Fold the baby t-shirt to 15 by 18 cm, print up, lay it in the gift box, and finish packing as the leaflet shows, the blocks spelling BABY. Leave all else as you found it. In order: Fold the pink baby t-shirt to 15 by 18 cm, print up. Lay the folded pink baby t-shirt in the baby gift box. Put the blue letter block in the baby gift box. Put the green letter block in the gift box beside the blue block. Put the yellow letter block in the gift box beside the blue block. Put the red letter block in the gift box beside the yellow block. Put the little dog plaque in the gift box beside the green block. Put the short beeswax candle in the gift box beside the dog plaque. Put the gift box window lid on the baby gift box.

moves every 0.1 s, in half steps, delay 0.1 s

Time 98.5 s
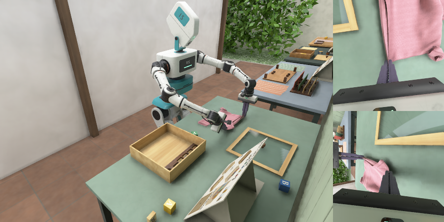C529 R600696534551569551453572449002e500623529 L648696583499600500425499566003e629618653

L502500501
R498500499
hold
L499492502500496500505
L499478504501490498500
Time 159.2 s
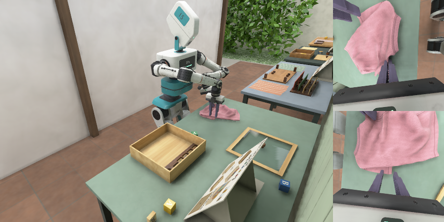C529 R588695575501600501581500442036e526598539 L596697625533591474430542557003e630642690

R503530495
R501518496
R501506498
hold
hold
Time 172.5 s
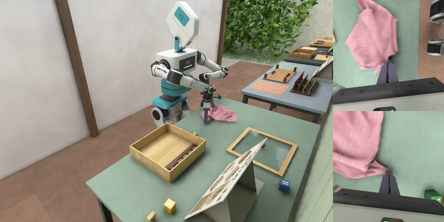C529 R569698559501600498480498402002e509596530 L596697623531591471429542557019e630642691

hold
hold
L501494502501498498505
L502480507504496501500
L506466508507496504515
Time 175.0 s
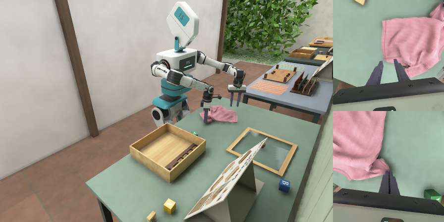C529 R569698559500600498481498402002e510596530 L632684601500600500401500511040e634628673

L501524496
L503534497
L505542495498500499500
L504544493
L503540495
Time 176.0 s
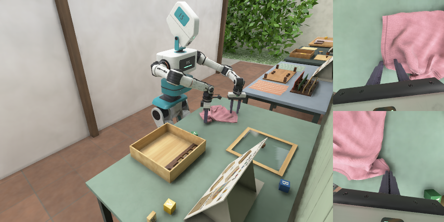C529 R569697559500600498481498402002e510596530 L633698599500600500401500511040e632634672

hold
L500504500
L500504500500500500492
hold
L500504500
L500506500
hold
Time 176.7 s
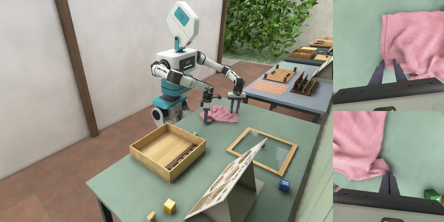C529 R569697560501600498481498402002e510596530 L633699599500600499401500511033e632634673

hold
L502506501
hold
L500508500501500498497
L500508500501500498496
L502506501501500498509
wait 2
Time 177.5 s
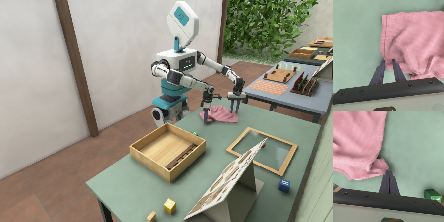C529 R569697560501600498481498402002e510596530 L633699599500600499401500511029e632634673

hold
L500508500500500500490
L500506500500500500490
L500506500501500498490
L502506501501500498500
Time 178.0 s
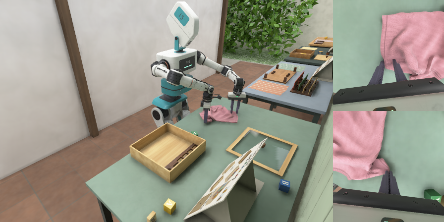C529 R569697560501600498481498402002e510596530 L633699599500600499401500511022e632634673

L502508501500500500490
L502508501500500500490
L501506502501500498492
L501506502501500498504
hold
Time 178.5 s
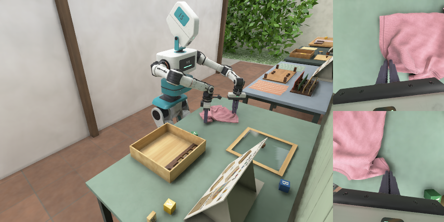C529 R569697560501600498481498402002e510596530 L633699598500600499401500511007e632634673

hold
hold
hold
L499508502502500499492
hold
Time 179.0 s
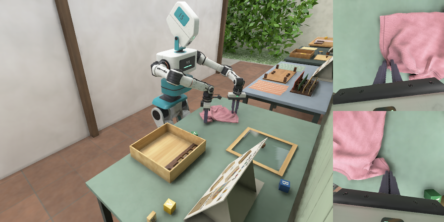C529 R569697560501600498481498402002e510596530 L633699598500600499401501511016e632634673

hold
hold
hold
L501506502500500500503
L501506502500500500495
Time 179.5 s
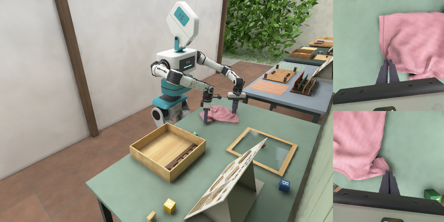C529 R569697560501600498481498402002e510596530 L633699599500600499401500511006e632634673

hold
L501508502
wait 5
L501506502
hold
hold
L502506501
L506504500502502499500
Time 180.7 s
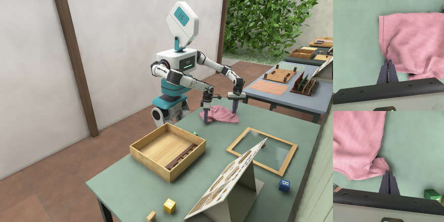C529 R569697560501600498481498402002e510596530 L633699598500600498401500511004e632634673

L509500498502504499500
L509498498502506501500
L509496498
L509494496500504500500
L507492496500506500500
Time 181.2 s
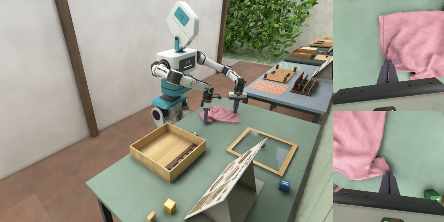C529 R569697560500600498481498402002e510596530 L635698598500600500401500515004e632633671

L507492496500506500500
L509492498500506500500
L509492496500506500500
L509494496500506500500
L509496496502506499500
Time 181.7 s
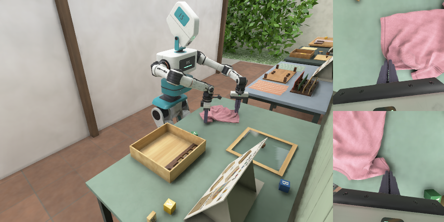C529 R569697560500600498481498402002e510596530 L637696597500600500402500521004e632631670

L509496496502506499500
L510496494500506500500
L510498494500506500500
L510498494500506500500
L510498494500506500500
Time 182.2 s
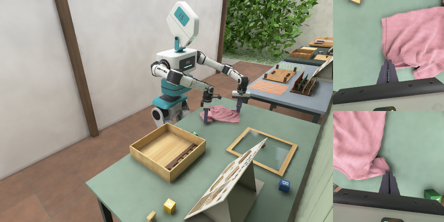C529 R569697560500600498481498402002e510596530 L640695596500600501404500526004e632630668

L510498494500506500500
L510498494
L510498494498504499500
L510500494498506499500
L510500494
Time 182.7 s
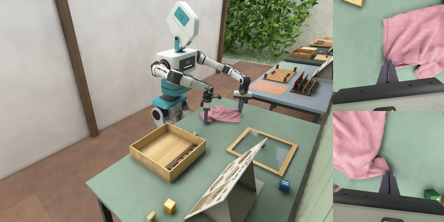C529 R569697559500600498481498402002e510596530 L643695594500600500405500531004e632629666

L510498494500504500500
L510498494500506500500
L510500494
L509502496500504500500
L509500496501506498500
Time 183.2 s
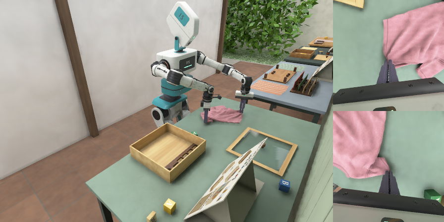C529 R569697559500600498481498402002e510596530 L646694593500600501406500534004e631628664

L510500494501506498500
L510500494500504500500
L508500494500504500500
L508500494500506500500
L510500494500506500500
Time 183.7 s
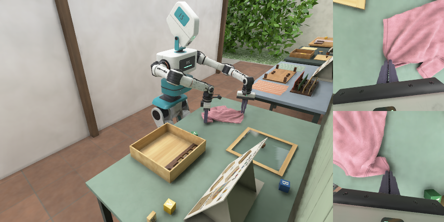C529 R569697560500600498481498402002e510596530 L648694591500600501408500539004e631627662

L510500494500506500500
L510500494
L510500494500504500500
L510500494500506500500
L510500494500506500500
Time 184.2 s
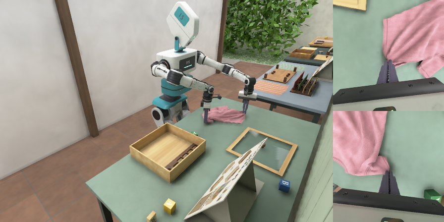C529 R569697559500600498481498402002e510596530 L651694590500600501410499544003e630626659

L510500494498506499500
L510500492499506498500
L510500492501504498500
L510500494500504500500
L507500498500504500500
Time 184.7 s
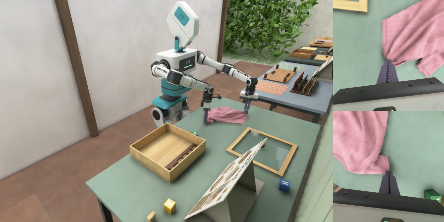C529 R569698559500600498481498402002e510596530 L654695588500600501412500548003e629625656

hold
hold
hold
R500500500500500500518
hold
hold
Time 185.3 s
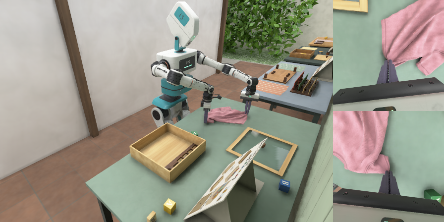C529 R569697560501600498481498402002e510596530 L654694588500600501413500549003e629625656

hold
R500500500500500500510
R501490498504504499500 L498494499
R502476494509508496500 L494486500499502502500
R505464491516510496500 L489476501499504502500
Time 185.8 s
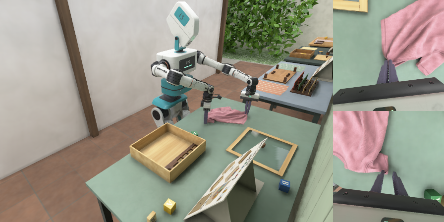C529 R569696559501600500478500402030e507595529 L654694588500600501413500549003e629625657

R508460492520514495510 L487468503499506502500
R515464490523518492500 L487462503498506499500
R520472487524518488500 L489458503499504498500
R527480484522516487500 L489454503499504498500
R534486480520516487500 L489452503497502497500
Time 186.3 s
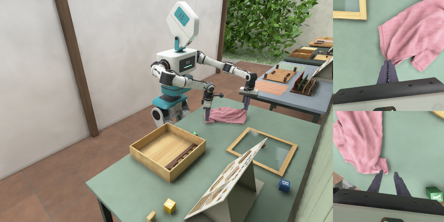C529 R573687556511598519465522409040e496597526 L651684589501600499415501553003e632622660

R539492479521518485500 L489452503497502497500e511478513
R536496481521518485500 L491452504499502498500
R536496483521516485500 L491454504499504496500
R536496483521516485500 L490456506497504495500
R536496483521518485500e486520498 L492454506497502497500
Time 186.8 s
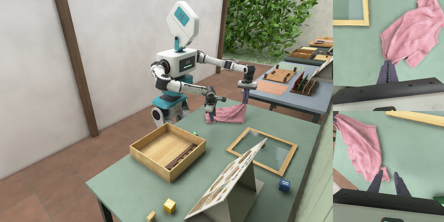C529 R583685551528589535456545422040e491605525 L648670590505600496417506555003e634617664

R536494483521518485500 L490454506497502497500
R534492480521518485500 L491454504497504495500
R534492480521518485500 L491456504499504496500
R532494480521518485500 L491456504499502496500e505472505
R532496482521516485500 L491454502497502495500e507460512
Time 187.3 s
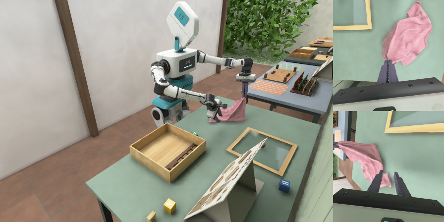C529 R593683546547576546452565441040e489612525 L645658591509599493419511557003e636611666

R534494482521516485500 L491456502497504497500e506462510
R536492481520518487500 L493456504497504497500e504466507
R531494484518516488500 L493464504e502472507
R522496487513510491500 L495472503499502498500e501476502
R511498490508506494500 L498482501e501482504
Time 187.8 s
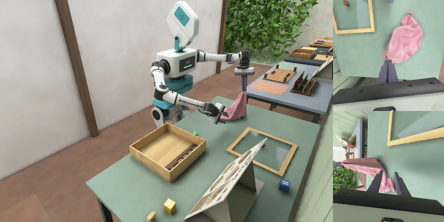C529 R602682541563560550454580462040e490620526 L643646592512599490420516559003e637602668

Le500494500
hold
hold
hold
hold
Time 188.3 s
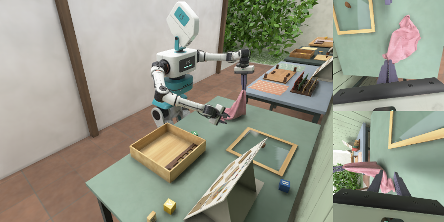C529 R603681541565557550455582464040e489621526 L643645592513599490421516559003e637602668

hold
hold
hold
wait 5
R498492501495496495500 L491484502500502500500e499484502
R493484502490492491500 L482468504502506501500e498464499
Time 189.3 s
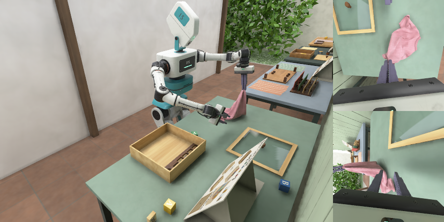C529 R603681541565557550455582464040e488621526 L643645592513599490421516559003e637600668

R487474503487488486500 L476450504501512502500e496452499
R485468502484484481500 L470436502503514503500e491442494
R482468504480482480500 L465432501503514503500e487436494
R482466504480482480500 L463430500503516503500e483430495
R482468504483484479500 L465430501503516505500e480432497
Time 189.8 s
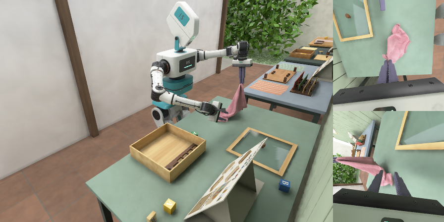C529 R599673541567555550475580446040e482619525 L635629593510599491428513568003e634584667

R486470505483484479500 L469434500503514505500e476434496
R488472505480482480500 L473446499503516503500e476446496
R486472505480482480500 L479458501503518503500e481460495
R486472507484484483500 L480464499503524503500e484472491
R485476508487488486500 L478466496504532501500e483474487
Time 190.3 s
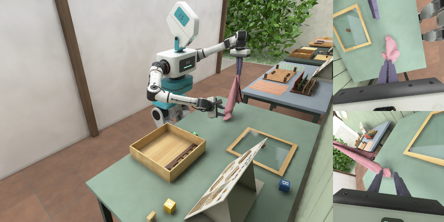C529 R596664542569551552500572430040e476618526 L628613593505600493440509580003e628571666

R485474510487488486500 L478468496504534501500e480470490
R485474510487488486500 L476470496504534501500e479468492
R486476513487488486500 L476472496502536501500e480472490
R486476513487488486500 L479476494502536501500e482480489
R487478511487488486500 L481478495504534501500e481482487
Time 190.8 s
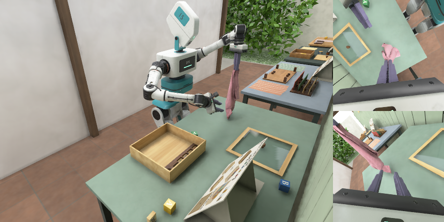C529 R592657546569549553517561422040e470617526 L622605592502600495470505595003e623563663

R487480511487486486500 L485482496504534501500e481480487
R489484510487486486500 L486484496504536501500e487488488
R491484510488488484500 L488486499504536501500e489494487
R491486510490488485500 L490490497504534501500e488492491
R492486508489488487500 L492490498502534501500e487488494
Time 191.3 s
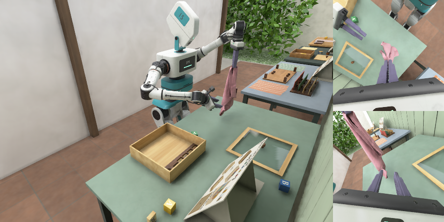C529 R589651549570546556535547419040e467617526 L618600590500600499504501600003e619560659

R495488509489490489500 L492488500502536501500e487488494
R497488510489490489500 L492490500502536501500e487490494
R497488510490490489500 L494492498500534500500e490488499
R497490510492492492500 L497494497501534498500e492492498
R497490510492492492500 L494494498500536500500
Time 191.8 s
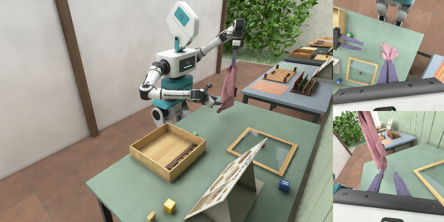C529 R588648551569544558547534419040e466617527 L617597589500600500537500593003e616557659

R499490510490492489500 L494496498500536500500
R501492511490492489500 L497498497500536500500
R501492511492492492500 L497498497500536500500e494494498
R503492511492492492500 L496498499500534500500e491486504
R504494509490492491500 L498498499500534500500
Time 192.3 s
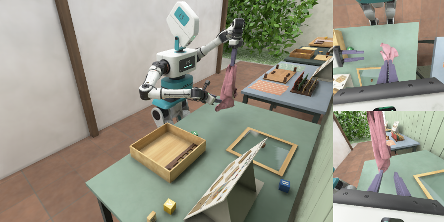C529 R588645554568543559556522420040e466617527 L616597588500600500566500575003e615556658

R504494507492492492500 L498498499500536500500
R504494507492492490500 L501500498500536500500
R502494507492492490500 L499500498500536500500e501502498
R502494509492492492500 L498500499500534500500
R504494507490492491500 L500500500500534500500
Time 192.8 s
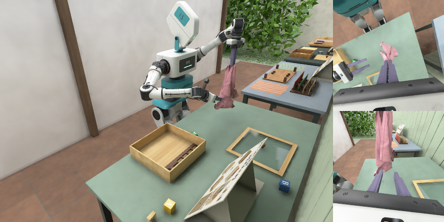C529 R589643557567542561564510423040e468618527 L615596587500600500588500548003e615557657

R504496507490492489500 L500500500500534500500
R502498507494494492500 L500500500500528500500
R501496504495496495500 L500500500500520500500
L500500500500510500500
hold
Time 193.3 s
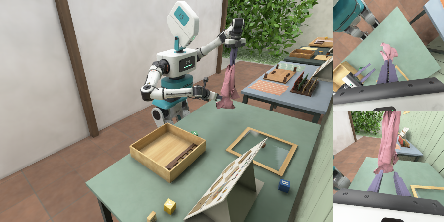C529 R590642559567541562568500427040e468618527 L615596587500600500597500524003e616558657

R500500500
hold
hold
hold
hold
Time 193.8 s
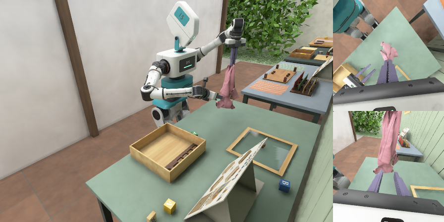C529 R590642559567541562568500427040e468618527 L615596587500600500597500524003e616558657

hold
hold
hold
hold
hold
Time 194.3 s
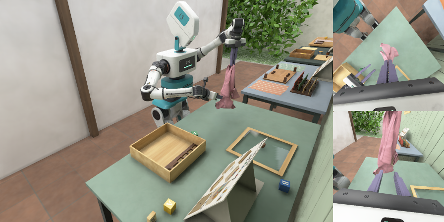C529 R590642559567541562568500427040e468618527 L615596587500600500597500524003e616558657

hold
hold
hold
hold
hold
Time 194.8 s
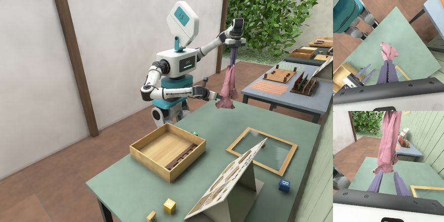C529 R590642559567541562568500427040e468618527 L615596587500600500597500524003e616558657

hold
hold
hold
hold
hold
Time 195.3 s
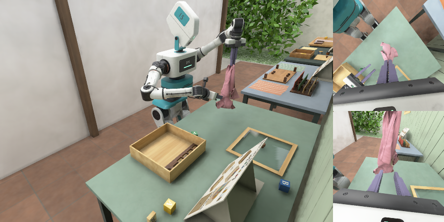C529 R590642559567541562568500427040e468618527 L615596587500600500597500524003e616558657

hold
hold
hold
hold
hold
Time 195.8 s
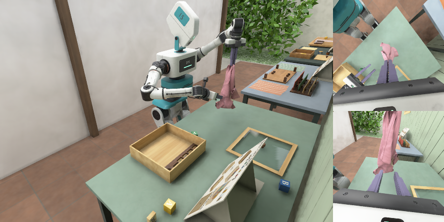C529 R590642559567541562568500427040e468618527 L615596587500600500597500524003e616558657

hold
L500500500500494500500
L498500499500488500500e493494502
L498498499500480500500
L500498500500472500500
L500500500500470500500
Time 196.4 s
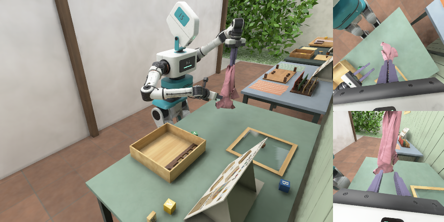C529 R590642559567541562568500427040e468619526 L615596587500600500593500536003e615557657

L500500500500472500500
L500500500500472500500
L500500500500470500500
L500500500500470500500e495490503
L500498500500470500500
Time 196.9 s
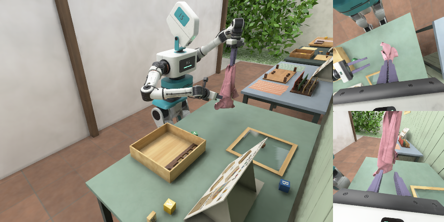C529 R590642559567541562568500427040e468619527 L615596587500600500579500561003e614556657

L500498500500470500500
L500500500500470500500
L500500500500470500500
L500500500500470500500
L500500500500472500500
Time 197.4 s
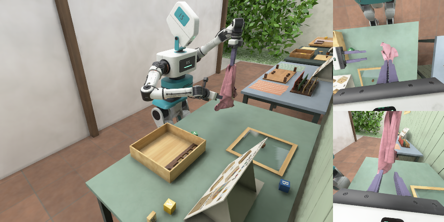C529 R590642559567541562568500427040e468619527 L615596588500600500558500581003e614556657

L500500500500472500500e493492502
L500500500500470500500
L501498498500470500500
L501500498500476500500
L500500500500484500500
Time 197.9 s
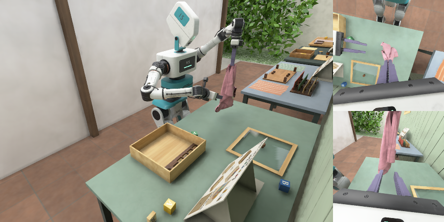C529 R590642559567541562568500427040e468619527 L615596588500600500534500594003e613554658

L500500500500492500500
hold
hold
hold
hold
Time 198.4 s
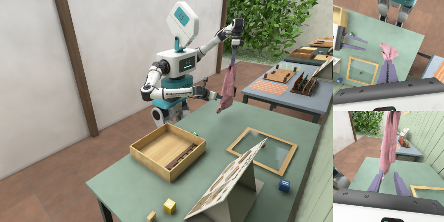C529 R590642559567541562568500427040e468619526 L615596588500600500529500596003e613554658

hold
hold
hold
hold
hold
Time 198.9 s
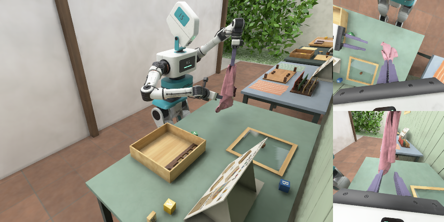C529 R590642559567541562568500427040e468619526 L615596588500600500529500596003e613554658

hold
R503500503500502500484 L500500500500496500500
R507500506 L498500499500490500500
R509498506500504500500 L498498499500484500500
R510498509502506499500 L500498500500482500500
R512498509502508499500 L500498500500480500500
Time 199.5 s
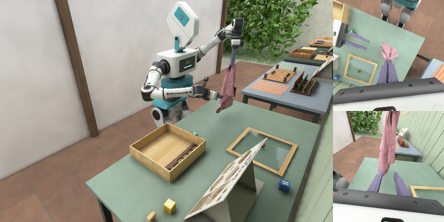C529 R592641560569540560566500425024e469619526 L615596588500600501518500598003e612554658

R514498510501508498500 L500498500500480500500e495492505
R514496510501506498500 L500500500500480500500
R512498509500506500500 L499500502500480500500
R512500509500506500500 L499500502500480500500
R512500509501506498500e501492498 L501498502500478500500
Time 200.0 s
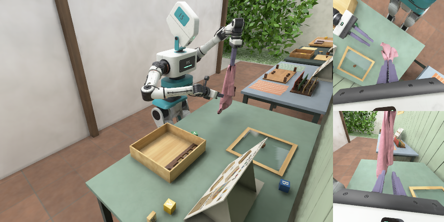C529 R596641563573540555560500420024e469618526 L614596589500600500497500600003e612553658

R512500509502506499500 L500500500500480500500
R514498510502508499500 L500500500500480500500
R514500510500508500500 L500500500500480500500
R512500509500506500500 L500498500500480500500
R512498509501506498500 L500500500500480500500
